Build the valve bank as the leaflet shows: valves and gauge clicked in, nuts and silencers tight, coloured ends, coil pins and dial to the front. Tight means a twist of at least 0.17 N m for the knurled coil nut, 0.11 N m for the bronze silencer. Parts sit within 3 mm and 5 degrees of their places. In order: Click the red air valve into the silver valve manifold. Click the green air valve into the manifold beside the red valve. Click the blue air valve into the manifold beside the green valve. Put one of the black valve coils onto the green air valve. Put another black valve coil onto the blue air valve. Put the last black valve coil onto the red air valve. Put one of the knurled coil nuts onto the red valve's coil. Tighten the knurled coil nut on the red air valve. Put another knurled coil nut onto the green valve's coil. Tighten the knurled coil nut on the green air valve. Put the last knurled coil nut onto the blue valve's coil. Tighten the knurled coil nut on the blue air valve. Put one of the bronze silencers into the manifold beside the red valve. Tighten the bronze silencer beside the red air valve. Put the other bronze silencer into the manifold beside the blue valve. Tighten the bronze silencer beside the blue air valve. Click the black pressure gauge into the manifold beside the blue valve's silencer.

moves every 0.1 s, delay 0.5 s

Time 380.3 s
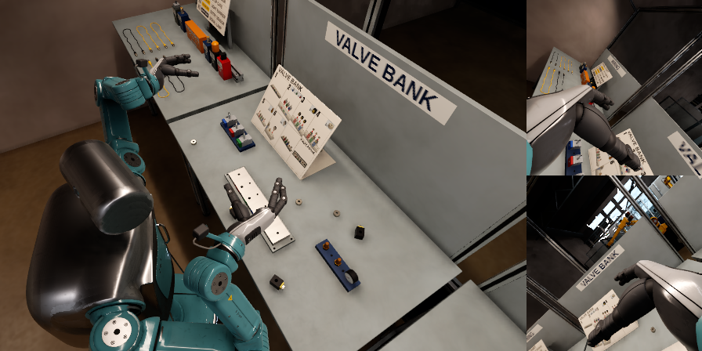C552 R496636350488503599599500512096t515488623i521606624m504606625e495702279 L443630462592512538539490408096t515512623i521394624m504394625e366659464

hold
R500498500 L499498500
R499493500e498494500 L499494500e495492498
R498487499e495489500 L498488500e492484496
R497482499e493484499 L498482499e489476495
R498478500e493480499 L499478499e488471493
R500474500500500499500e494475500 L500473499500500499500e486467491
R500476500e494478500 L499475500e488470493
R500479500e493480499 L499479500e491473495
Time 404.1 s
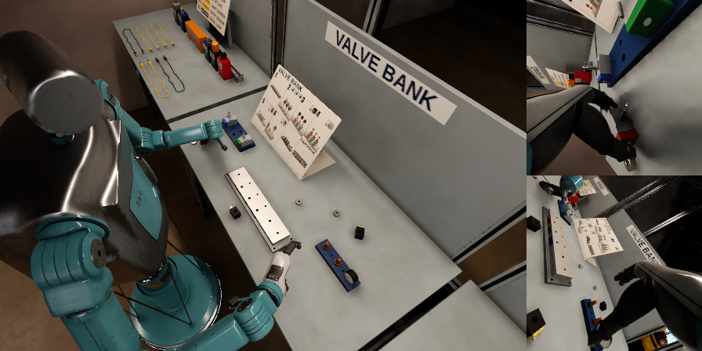C552 R521702328543584531522456587096t515488623i521606624m504606625e436688260 L436739494442579518468499405077t515499625i524408626m507407626e384701446

Lt500496500i500503500m500505500
Lt500496500i500503500m500505500
Li500503500m500505500
Lt500496500i500503500m500505500
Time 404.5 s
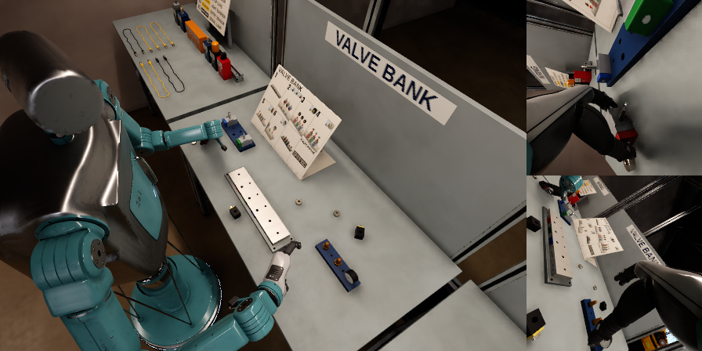C552 R521702328544584531522456587096t515488623i521606624m504606625e436688260 L435739494442579519468499405075t515499625i524408626m507409626e384701446

Lt500501500i500503500m500500499
Li500503500m500499500
Li500504500
Li500499500
Lt501485500i499506500m500508499
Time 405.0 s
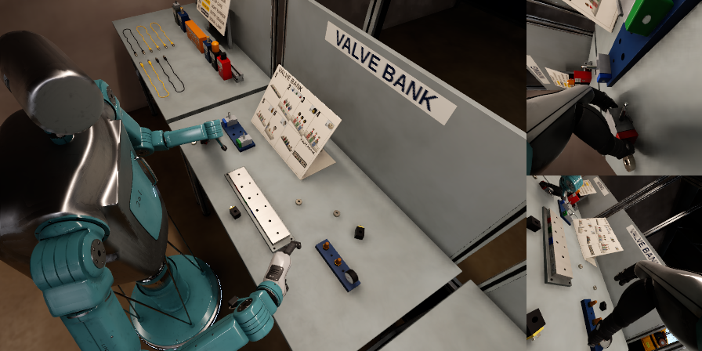C552 R521702328543584531522456587096t515488623i521606624m504606625e436688260 L436739494442579519468499405064t515494625i524413626m507415626e384701446

Lt502469496i499513499m499515497
Lt503458491i498520497m499520495
hold
Lt503459490i498522497m500522495
hold
Lt502460490i499522497
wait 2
L500498500
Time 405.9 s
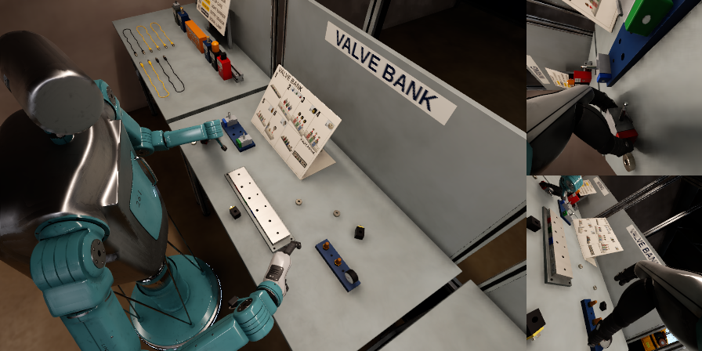C552 R521702328544584531522456587096t515488623i521606624m504606625e436688260 L435739494442579518468499405059t516491625i523416626m507416625e384701446

L500494500
L500488500
L501483499500500499500
L502476496498502495500
L505473491496505491500
L509478483495507487500e489501498
L514485476494507485500e490503493
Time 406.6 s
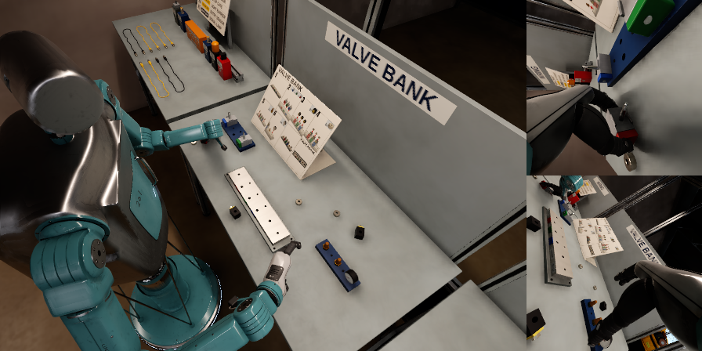C552 R521702328543584531522456587096t515488623i521606624m504606625e436688260 L435738494442579519468499405059t515491625i524416626m507416625e384701446

L516490472493507485500
L517493472492507485500
L517494472492508485500
L517494472492508485500
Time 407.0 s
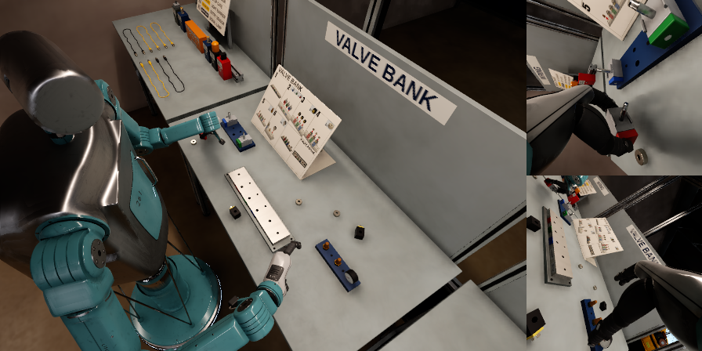C552 R521702328543584531522456587096t515488623i521606624m504606625e436688260 L437729492449584518465499406059t515491625i524416626m507416625e382700447

L517494472491508485500
L517495472490507485500
L517496473490507486500
L517496473490508486500e490499498
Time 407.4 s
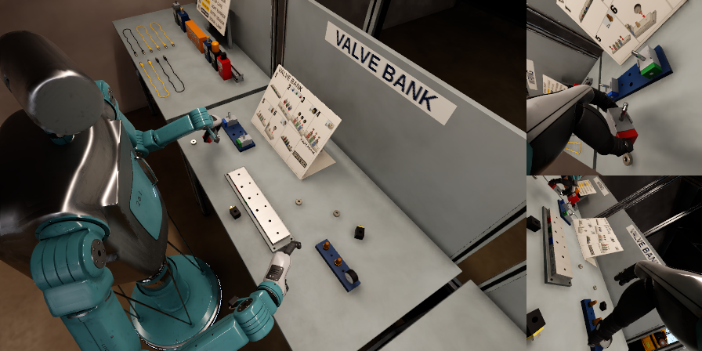C552 R521702328543584531522456587096t515488623i521606624m504606625e436688260 L444724481471595514454499411059t515491625i524416626m507416625e379702442

L517496473489508486500e488497506
L517496473489508487500e490499501
L517497473488508487500e493501494
L518497473488508487500t504459490e494501493
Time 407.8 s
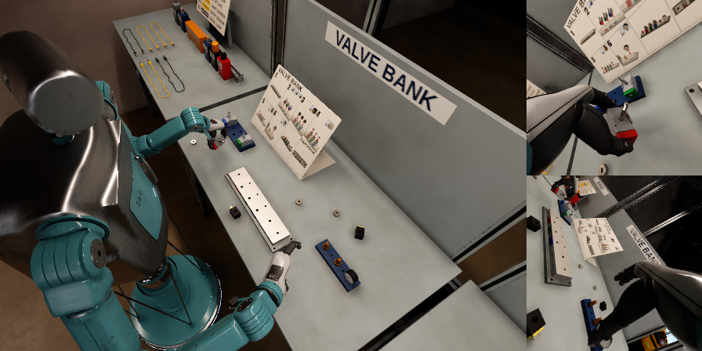C552 R521702328543584531522456587096t515488623i521606624m504606625e436688260 L453722468494600503444500417059t515491625i524416626m507416625e376704435

L517497473488508488500e493498503
L517498473487508488500e493497507
L518498474487507488500e496499503
L518499473487507489500e500501498
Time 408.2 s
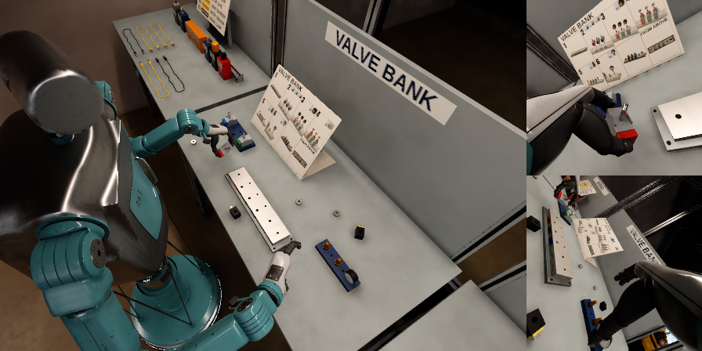C552 R521702328544584531522456587096t515488623i521606624m504606625e436688260 L462721455516598486433500425059t515491625i524416626m507416625e372704434

L518500473486508489500e502501496
L519500474486508489500
L519502474486508490500
L518506475486508491500
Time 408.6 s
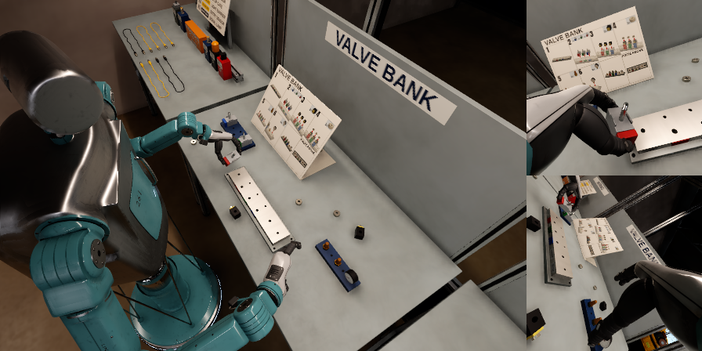C552 R521702328544584531522456587096t515488623i521606624m504606625e436688260 L471719442530589466425500434059t515491625i524416626m507416625e369703435

L512515483489506492500
L505522493492504494500
L500519499495502497500
L499511501
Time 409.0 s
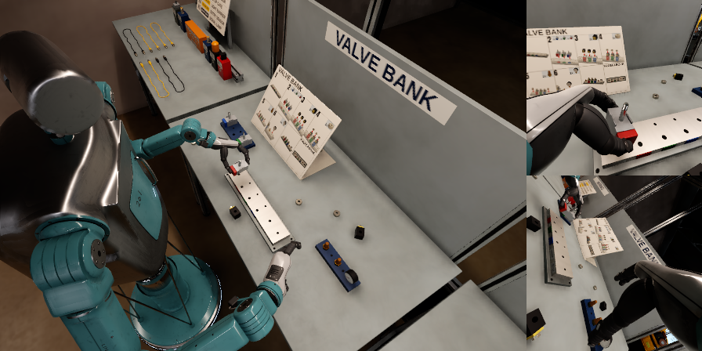C552 R521702328544584531522456587096t515488623i521606624m504606625e436688260 L479719430538574445418500443059t515491625i524416626m507416625e371704433

hold
L500501500
hold
hold
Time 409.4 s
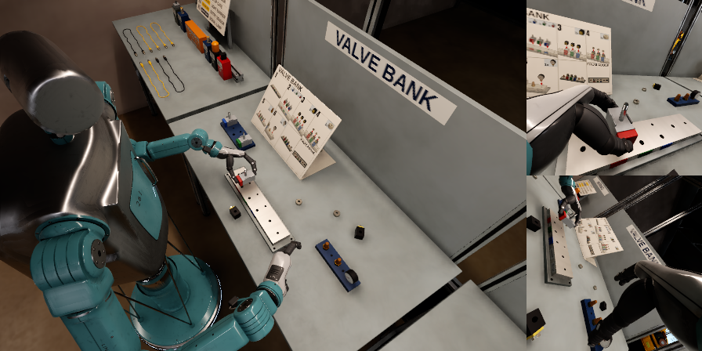C552 R521702328543584531522456587096t515488623i521606624m504606625e436688260 L484725424540561432414501450059t515491625i524416626m507416625e371703435

hold
L499499501
L499500501499500501500
L499502501
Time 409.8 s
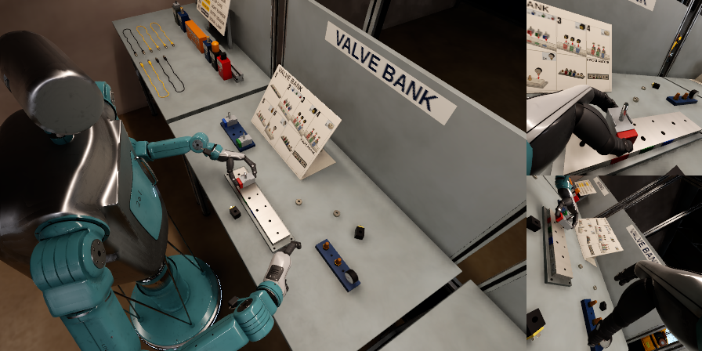C552 R521702328544584531522456587096t515488623i521606624m504606625e436688260 L483727424540561431414500450059t515491625i524416626m507416625e371703435

L500504501t505459490m498522495
L500505500
L500505500
L500505500
L500505500
L500506500
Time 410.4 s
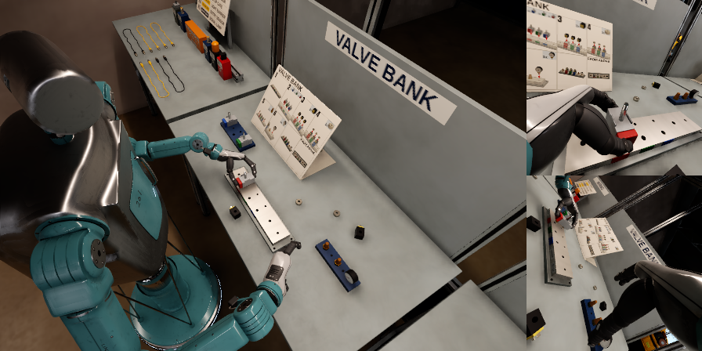C552 R521702328543584531522456587096t515488623i521606624m504606625e436688260 L483727424540560431414499450059t515491625i524416626m507416625e371703436

L499507499
hold
Lt501459490
hold
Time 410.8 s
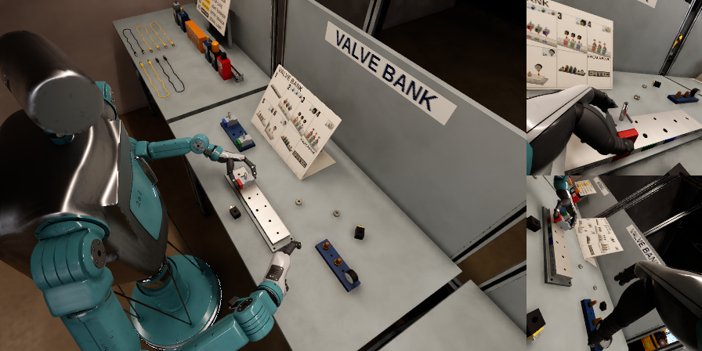C552 R521702328543584531522456587096t515488623i521606624m504606625e436688260 L483729424540560431414499450059t517491625i524416626m506417625e371703436

hold
L500503499t500479497i499511499m500511498
L500500499t501500500i500500501m500501500
Lt501501500i500499500m500499500
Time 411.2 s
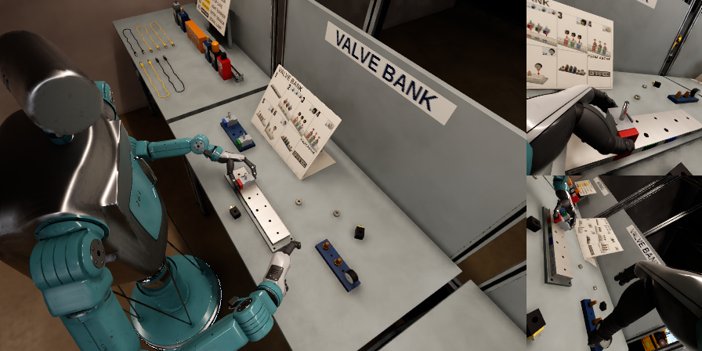C552 R521702328544584531522456587096t515488623i521606624m504606625e436688260 L483730424540560431413500450059t518491625i524416626m506417625e371703437

L499500498t501501500i500498500m500498500
L499500499t501501500i500498500m500498500
Lt500502500i500498500m500498500
Lt499507500i500493500m500493500
L500499500t498505500m500493500
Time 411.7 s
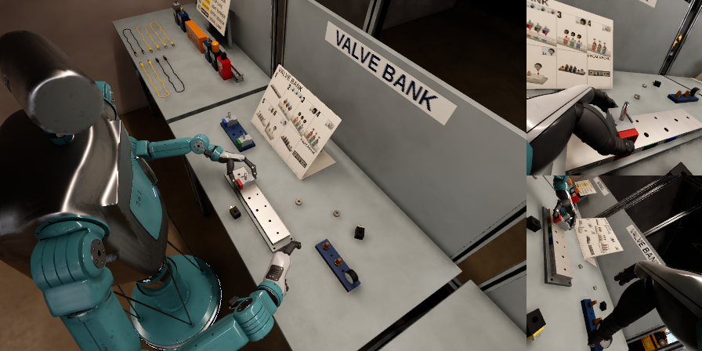C552 R521702328543584531522456587096t515488623i521606624m504606625e436688260 L483730424539560431413499450062t517493624i524415626m506416625e371703437

Lt498503500i500496500m500496500
Lt498499500i500501500m500501500
L500499500t498498500i500501500
L499492502t499498500i500503500m500503500
L498485503500501500500t500495500i499500500
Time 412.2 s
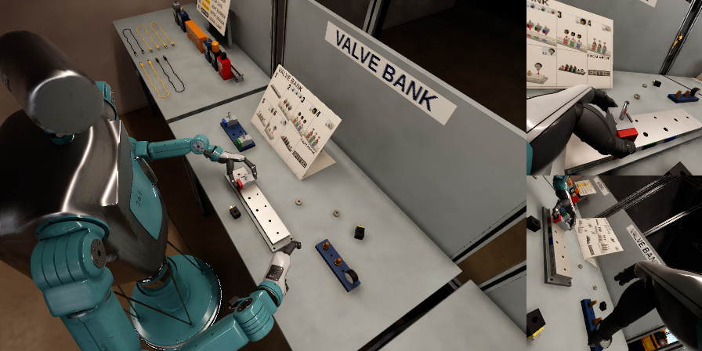C552 R521702328544584531522456587096t515488623i521606624m504606625e436688260 L483730424540560431414499450069t518495625i524411626m506412625e371703436

L498481503503503501500t501483500i499507500m500508499
L498480501505506503500t500498500i500502500m500502500
L500486500508510504500i500503500
L502493499510513505500t499506499m500499500
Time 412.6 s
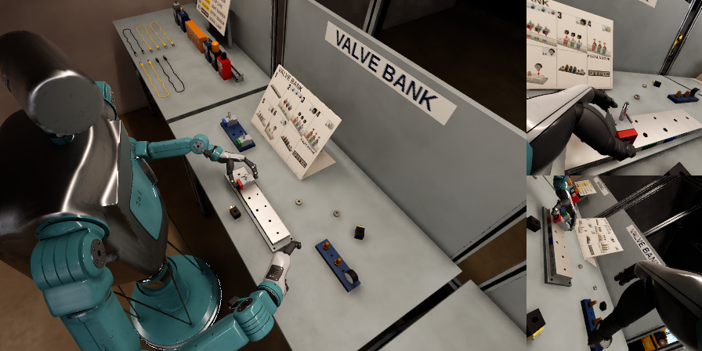C552 R521702328543584531522456587096t515488623i521606624m504606625e436688260 L483728424540560431414499450073t515497625i524408626m506409626e371703436

L502497498512514505500t500503500
L502498498512513505500t500499500m500501500
L501498498512513504500t500497500m500501500
L501498498513514503500t500491500i500502500m500504500
